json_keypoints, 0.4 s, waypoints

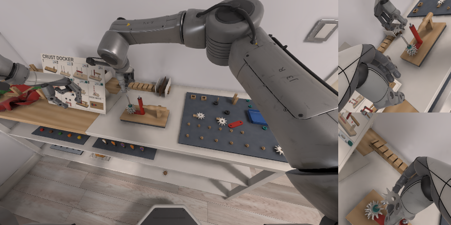R 635 217 184, -8 8 -99, 100 3 -8, 15, tips 15 25 124, 18 65 126, 7 49 67, -11 47 60. L 511 407 203, 0 0 -100, -78 62 0, 30, tips 15 -28 135, 26 -74 136, 7 -74 135, -11 -44 71. Base. Head 0 46. Camera 136 4 531, 70 0 -72, 0 -100 0
{"right": {"points": [644.2, 207.0, 303.1, 617.0, 216.0, 185.2, 652.3, 217.1, 182.4], "thumb": [15.3, 25.3, 124.2], "index": [18.0, 65.1, 126.4], "middle": [7.3, 48.7, 67.2], "ring": [-10.7, 47.0, 60.2]}, "left": {"points": [510.7, 407.5, 323.3, 491.4, 422.7, 203.2, 530.3, 391.6, 203.4], "thumb": [14.7, -27.6, 134.7], "index": [25.5, -73.7, 135.9], "middle": [6.7, -73.5, 135.4], "ring": [-10.9, -43.7, 71.0]}, "base": [0.0, 0.0, 0.000], "head": [0.002, 0.797]}

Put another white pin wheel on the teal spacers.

{"right": {"points": [647.9, 211.5, 287.4, 629.1, 221.6, 168.8, 649.4, 222.2, 167.4], "thumb": [17.4, 41.1, 119.7], "index": [20.6, 50.2, 119.6], "middle": [7.4, 47.9, 67.9], "ring": [-10.7, 47.1, 60.2]}, "left": {"points": [510.8, 407.3, 323.3, 491.5, 422.4, 203.2, 530.4, 391.4, 203.4], "thumb": [14.9, -27.6, 134.7], "ring": [-10.9, -43.8, 71.0]}, "base": [0.1, 0.2, 0.000], "head": [0.003, 0.797]}
